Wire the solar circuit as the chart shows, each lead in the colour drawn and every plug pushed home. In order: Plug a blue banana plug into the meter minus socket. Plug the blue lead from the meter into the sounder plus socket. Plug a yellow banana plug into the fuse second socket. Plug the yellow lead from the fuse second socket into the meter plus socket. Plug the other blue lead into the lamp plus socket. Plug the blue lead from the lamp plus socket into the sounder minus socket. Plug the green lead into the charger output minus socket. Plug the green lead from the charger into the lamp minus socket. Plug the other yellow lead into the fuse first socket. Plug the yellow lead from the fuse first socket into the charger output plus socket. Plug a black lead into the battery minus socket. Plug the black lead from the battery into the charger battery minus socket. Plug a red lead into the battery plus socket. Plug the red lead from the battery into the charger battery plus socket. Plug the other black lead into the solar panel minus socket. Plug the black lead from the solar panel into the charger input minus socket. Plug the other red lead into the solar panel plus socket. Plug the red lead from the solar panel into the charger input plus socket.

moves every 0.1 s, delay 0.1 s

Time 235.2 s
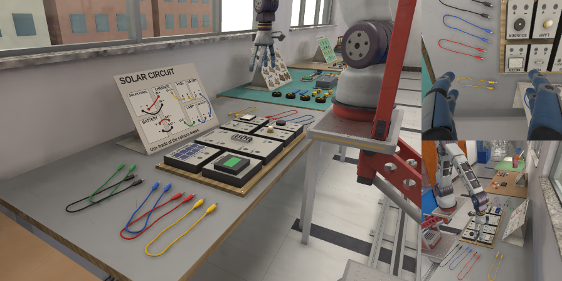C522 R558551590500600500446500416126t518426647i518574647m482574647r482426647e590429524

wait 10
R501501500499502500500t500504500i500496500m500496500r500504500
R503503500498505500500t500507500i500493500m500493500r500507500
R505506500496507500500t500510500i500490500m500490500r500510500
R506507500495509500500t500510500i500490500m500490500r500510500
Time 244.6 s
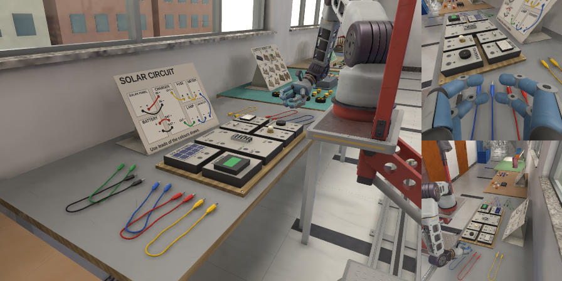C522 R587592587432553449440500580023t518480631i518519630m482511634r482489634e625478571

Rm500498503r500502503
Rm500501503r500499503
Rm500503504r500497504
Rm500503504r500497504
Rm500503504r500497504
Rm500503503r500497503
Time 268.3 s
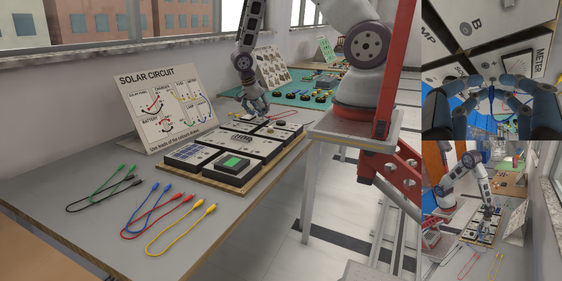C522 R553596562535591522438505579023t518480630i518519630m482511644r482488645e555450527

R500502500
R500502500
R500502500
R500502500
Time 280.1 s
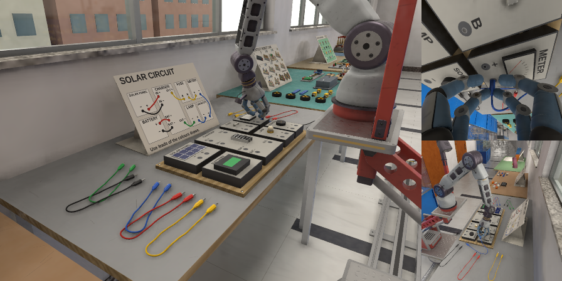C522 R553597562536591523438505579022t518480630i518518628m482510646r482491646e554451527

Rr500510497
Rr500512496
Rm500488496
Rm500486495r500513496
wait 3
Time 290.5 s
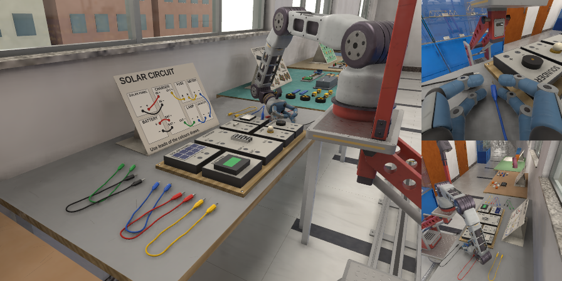C522 R587607568541535415410501457022t518480631i518518628m482517647r482482646e579506572

R500500501500499500500
hold
hold
hold
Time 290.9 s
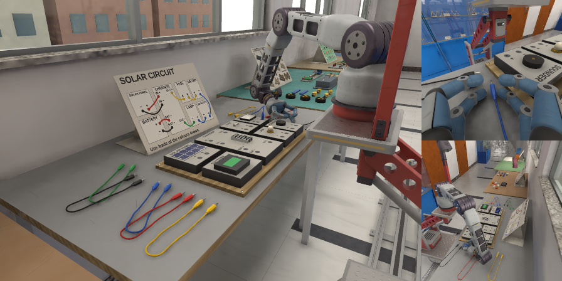C522 R587607568541535416410501456022t518480630i518518628m482518647r482482646e579506572

R500501500
hold
R500502500
R500502500
R500503500
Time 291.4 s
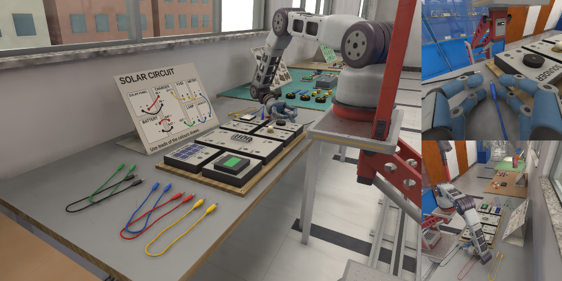C522 R587607568541535416410501456022t518480630i518518628m482518647r482482646e579506572

Rm500500499
R500500500
Rm500501499
hold
hold
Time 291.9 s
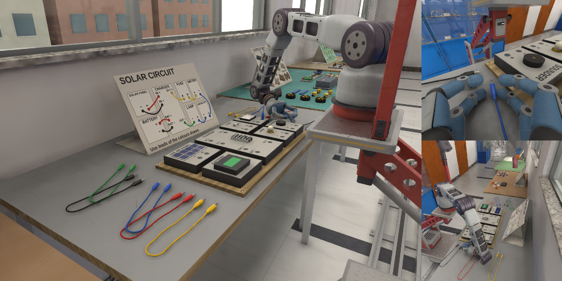C522 R587607568541535416410501456022t518480630i518518628m482518646r482482646e579506572

Rm500500501
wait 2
R502500498500498500500m500499500
R503500496500497500500m500499500
R502501496500497500500
R501502498
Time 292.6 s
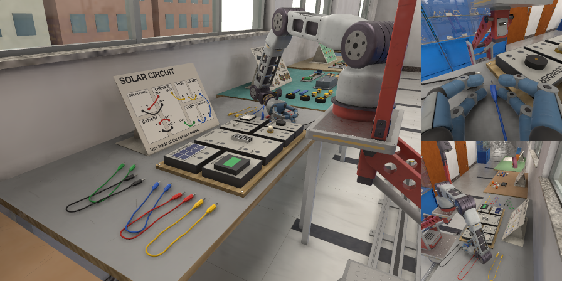C522 R588607567544535417411501453022t518480631i518518628m482518647r482482646e578505572

hold
Rm500501500
hold
Rm500502501
Rr500500501
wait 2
Rm500488497r500514496
Rm500486495r500515494
hold
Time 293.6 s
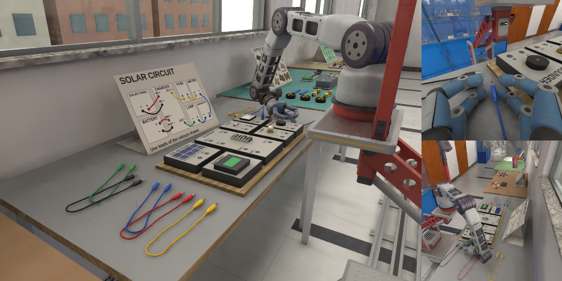C522 R588607567544535417412500453022t518480631i518518628m482515646r482488646e578505572

hold
hold
Rm499491497
Rm499491497
Rm499491497
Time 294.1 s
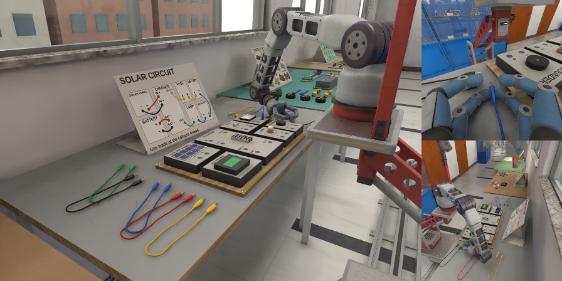C522 R588607567544535417412500453022t518480630i518518628m482514646r482490644e578506572

Rm499491497
Rm499491497
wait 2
R500497500
R501492500502501500500
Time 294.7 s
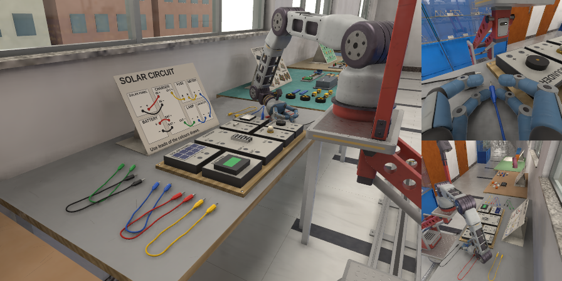C522 R588607567544535417412500453022t518480630i518518628m482513646r482490644e578505572

R501486500504502501500
R501483499505503502500
R501482498509504503500
R501483496513506504500
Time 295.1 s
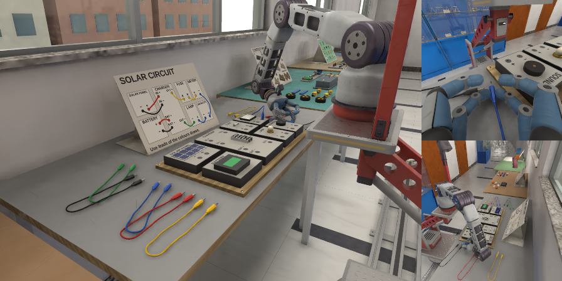C522 R588601567540542419410502457022t518480630i518518628m482513646r482490644e580495571

R501483495515507506500
R500485495516508506500
R501485495516508506500
R501485495516508506500
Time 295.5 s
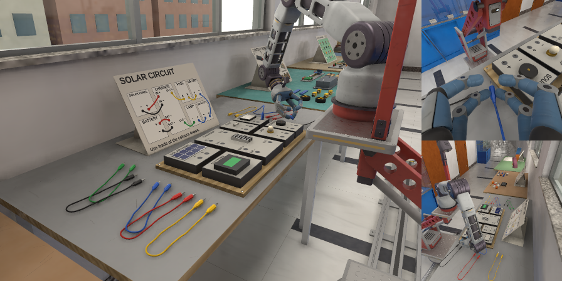C522 R588596565528562427406503467022t518480630i518518628m482513646r482490644e586475565

R501485495516508506500
R501486495516508505500
R502488495516509504500
R501490494514511503500
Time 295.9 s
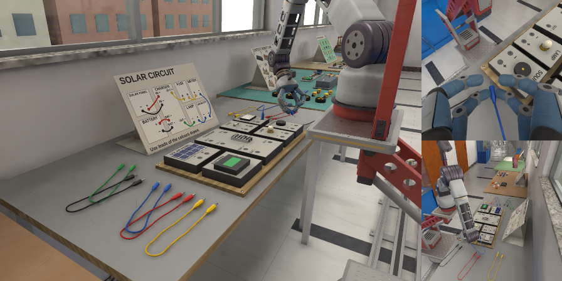C522 R589591563515579440402502478022t518480630i518518628m482513646r482490644e591458557

R501493494512513501500
R500496494511515499500
R500498494511516498500
R500498493510516498500
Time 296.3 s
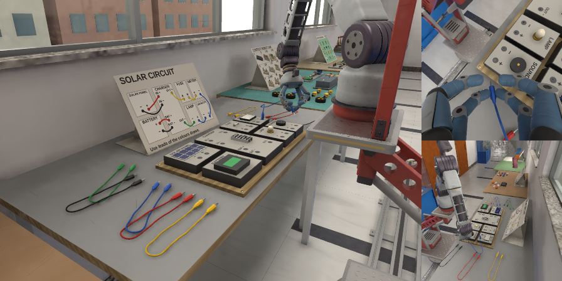C522 R588589561504588452400504499022t518480630i518518628m482513646r482490644e596449551

R500498493510516498500
R500498492510516497500
R500499493510516497500
R500499493510516498500
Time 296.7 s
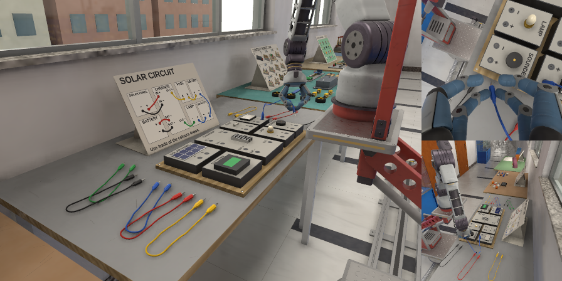C522 R588588558498594465403506522022t518480630i518518628m482513646r482490644e598443545

R500498493510516498500
R500498493510516498500
R500499493510516498500
R500499493510516498500
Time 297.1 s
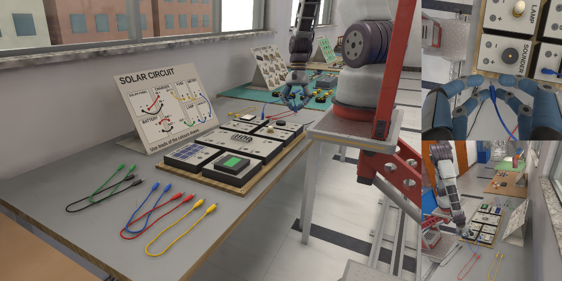C522 R588588556494598479410504544022t518480630i518518628m482513646r482490644e599438539

R500498493509516497500
R499499493508516497500
R498499493507516496500
R498500494506517495500
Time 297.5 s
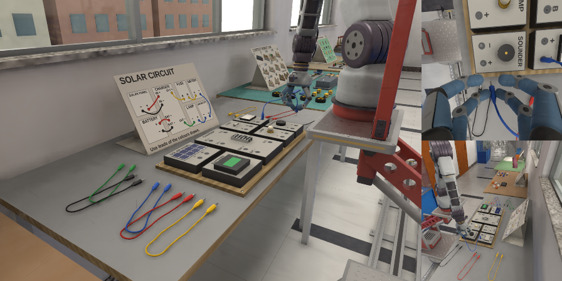C522 R588588554495600492423501563022t518480630i518518628m482513646r482490644e598434534

R497500494505517494500
R497500494504517494500
R496500494503517494500
R497501495503518494500
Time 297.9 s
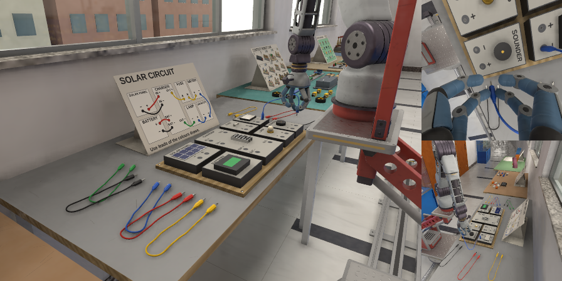C522 R587588552502600499440502580022t518480630i518518628m482513646r482490644e593433531

R497501495503518494500
R497501495503518494500
R497501495503518494500
R497501495504518494500
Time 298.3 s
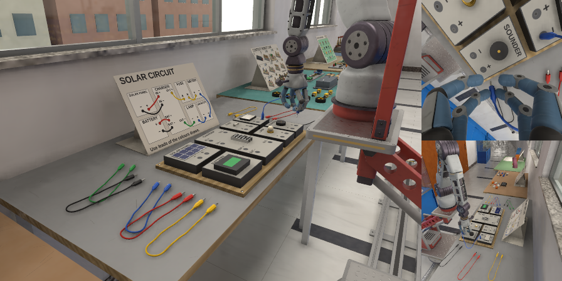C522 R586588550510599501461503592022t518480630i518518628m482513646r482490644e588434530

R497501495504518493500
R496501495503518493500
R496502495504518493500
R496504495505517493500
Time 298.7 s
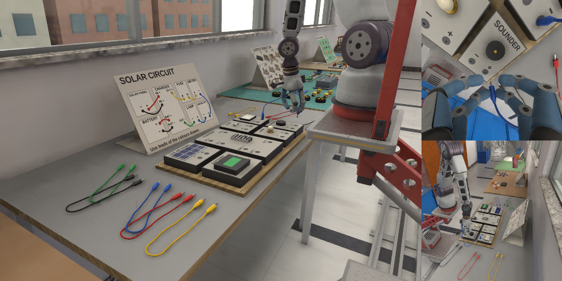C522 R585589548520598503485500599022t518480630i518518628m482513646r482490644e582435529

R495507495506516492500
R495509495507515491500
R495509495507513491500
R496508496506510492500
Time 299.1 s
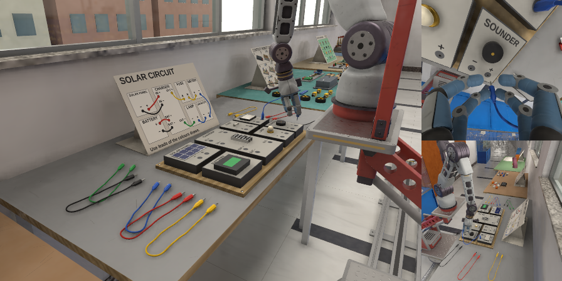C522 R583592546532594506505492599022t518480630i518518628m482513646r482490644e573439529

R497506496504508494500
R498504497503506496500
R499502499
R499501500
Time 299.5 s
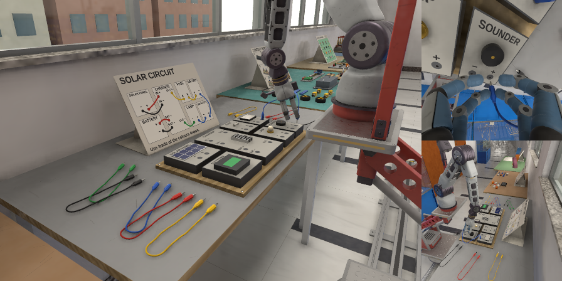C522 R583594545539592507513486598022t518480630i518518628m482513646r482490644e567442529

hold
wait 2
R500501500
R500502500501500499500
R500504500501500498500
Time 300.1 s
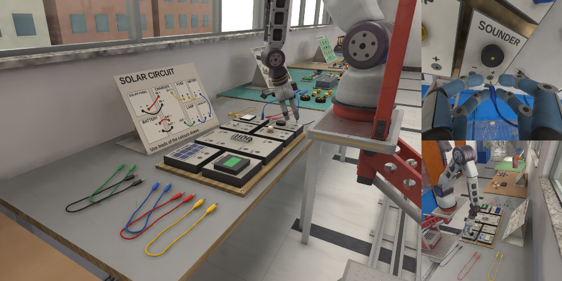C522 R583594545539592508513486598022t518480630i518518628m482513646r482490644e567443529

R499505500500500498500
R500505500500500498500
R500503500
R500502500
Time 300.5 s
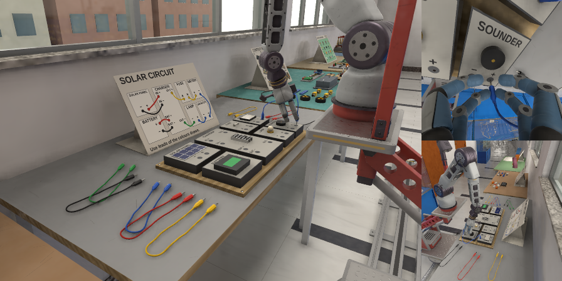C522 R583596545542591508513485598022t518480630i518518628m482513646r482490644e564445530

R499502500
R499503500
R500503500
R500503500
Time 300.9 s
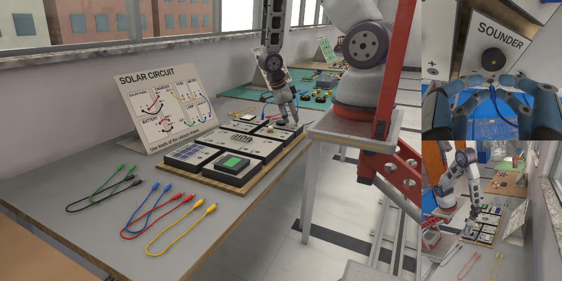C522 R582597545541591508513485598022t518480630i518518628m482513646r482490644e564446531

R500502500
R500502500
R500501500
hold
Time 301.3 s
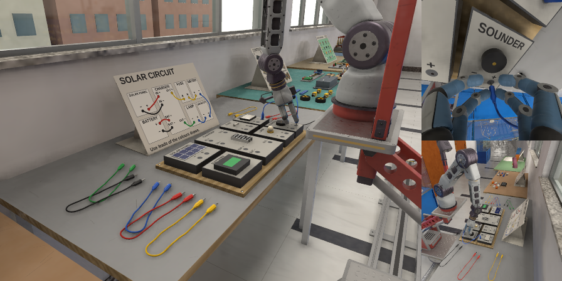C522 R582597545542591508513485598022t518480630i518518628m482513646r482490644e563447531

hold
R500501500
R500503500
R500503500
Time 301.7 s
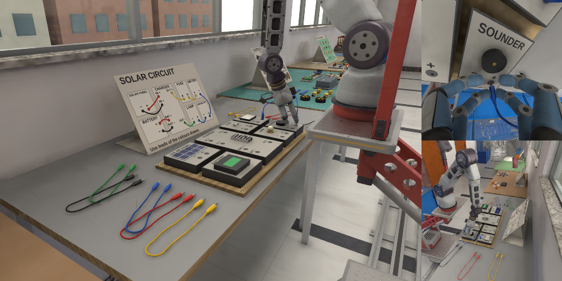C522 R582598545542591508513485598022t518480630i518518628m482513646r482490644e563447532

R500503500
R501503500
R501504500
hold
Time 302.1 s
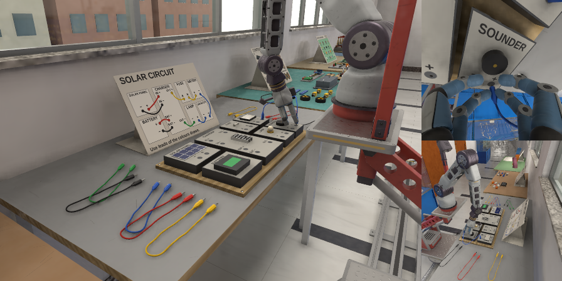C522 R583599544542591508513485598022t518480630i518518628m482512645r482492643e563448532

R500502500
hold
hold
hold
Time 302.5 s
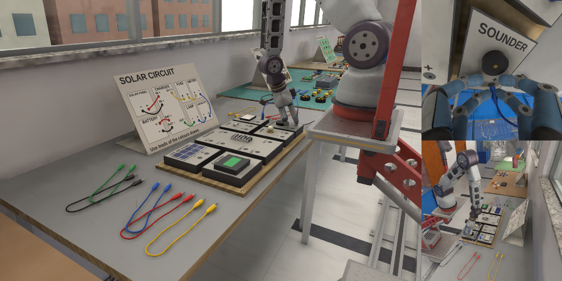C522 R583599544542591508513485598022t518480631i518518628m482512645r482492643e562448532

Rm500504500r500494501
Rm500508499r500492499
hold
Rm500508499r500491500
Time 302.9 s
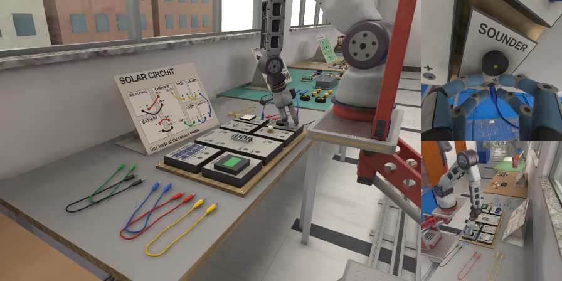C522 R583599544541591508513485598022t518480631i518518628m482517644r482486642e562448533

Rm500502501r500494503
Rm500499502r500498503
hold
Rr500502502
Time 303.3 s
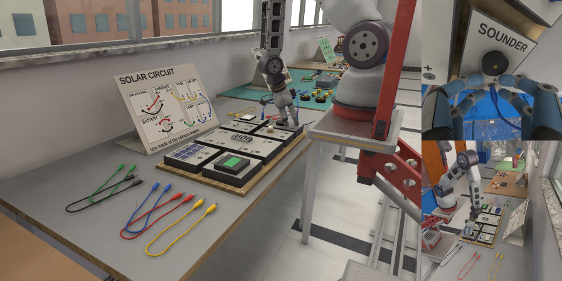C522 R583599544541591508513485598022t518480630i518518628m482519646r482482645e562448533

hold
hold
R500498500499500500500
R500497500497500501500
R501495500495500502500
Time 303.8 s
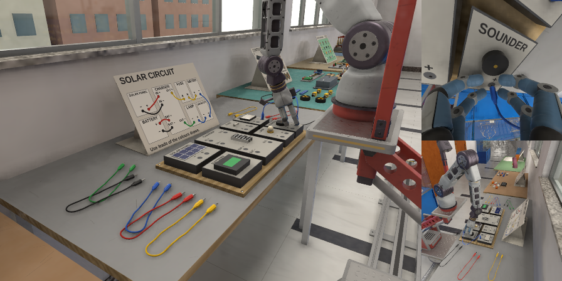C522 R583599544541591507513487598022t518480630i518518628m482518646r482482647e563448533

R501494501494500502500
R501493501494500502500
R501493501494500502500
R501494500494500502500
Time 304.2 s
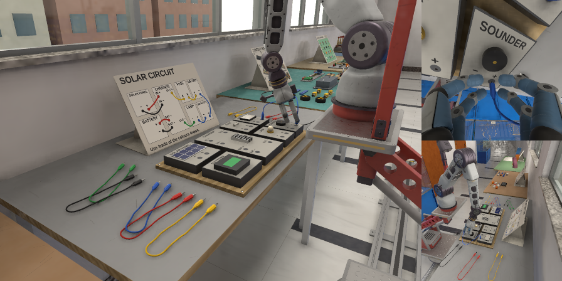C522 R583596544538592499513495599022t518480631i518518628m482518646r482482647e568445533

R501495500496500502500
hold
hold
hold
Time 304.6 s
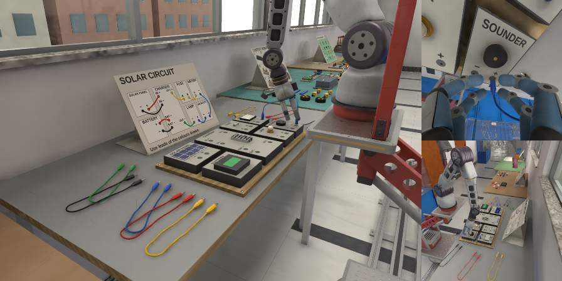C522 R583595544537593496513499599022t518480630i518518628m482518646r482482647e570444533

hold
Rm500492500r500508500
Rm500491500r500509499
Rm500491500r500510499
Rm500492499
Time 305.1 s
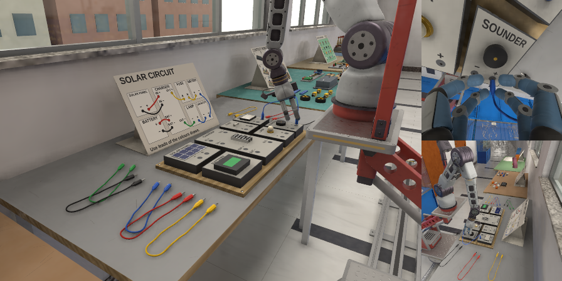C522 R583595544537593496513499599022t518480631i518518628m482512647r482489646e570444533

Rm500489497r500507499
Rm500488496r500510497
Rm500487495r500513496
Rm500486494r500514494
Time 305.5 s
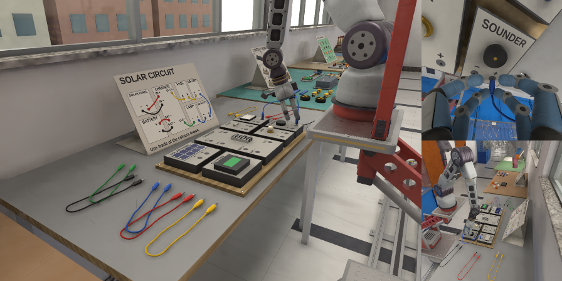C522 R583595544537593496513499599022t518480631i518518628m482510647r482490647e570444533

Rm500485493r500515493
Rr500515493
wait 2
R500502500
R500503500
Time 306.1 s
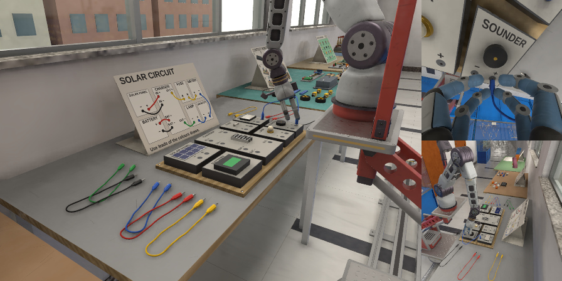C522 R583595544537593496513499599022t518480630i518518628m482510647r482491647e570444533

R499504500
R499504500
R499505500
R500506500m500492497r500505498
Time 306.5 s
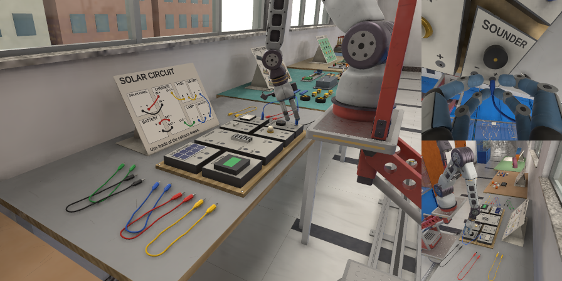C522 R583595544537593496513499599022t518480630i518518628m482511647r482491647e569444534

R500506500m500488496r500507497
R500506500m500486495r500509495
R500506500r500512494
R500506500m500486494r500515493
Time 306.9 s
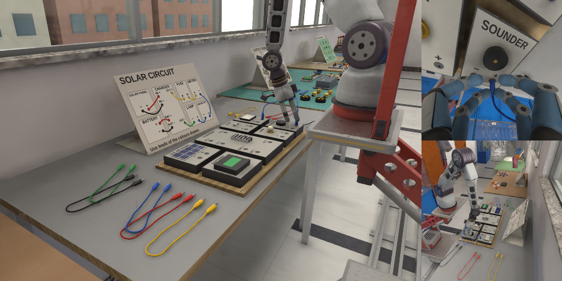C522 R583597544537593496513499599022t518480630i518518628m482510647r482490646e569446534

Rm500485494r500514494
hold
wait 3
R499502500
R499499500
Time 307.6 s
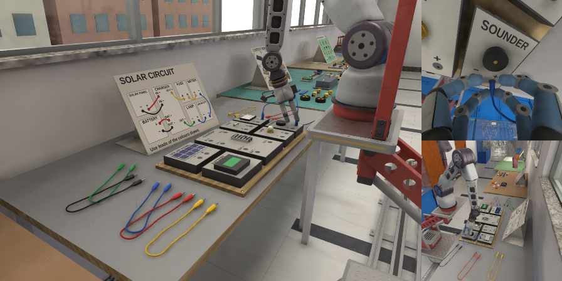C522 R583597544538593496513499599022t518480630i518518628m482510646r482491646e569446534

R500497500
R500495500
hold
Rm500493497r500505499
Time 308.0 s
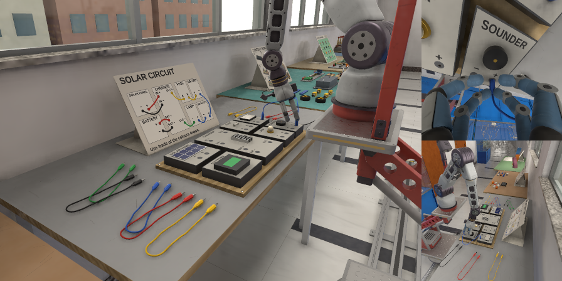C522 R583595544537593496513499599022t518480631i518518628m482509647r482492646e570444533

Rm500491496r500506499
Rm500488495r500508499
Rm500486493r500510497
Rm500507499r500493499
R500500500
Rm500507499
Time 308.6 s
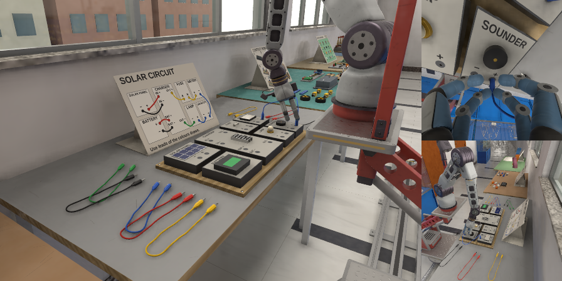C522 R583595544537593496513499599022t518480631i518518628m482511646r482490646e570444533

Rm500509500r500491500
Rm500504501r500495501
Rm500501501r500497501
Rr500500501
